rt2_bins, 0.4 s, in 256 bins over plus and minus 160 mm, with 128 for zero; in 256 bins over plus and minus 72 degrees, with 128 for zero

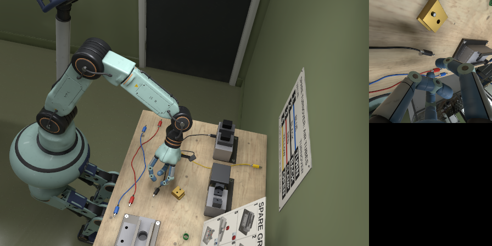R 399 -187 66, -19 -46 -87, -33 -80 50, 29, tips 0 29 103, 17 9 146, -16 10 147. Camera 453 -812 1137, 1 65 -76, 99 10 10

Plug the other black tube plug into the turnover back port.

0 128 128 120 128 128 128 203 128 128 128 128 128 128 128 128 128
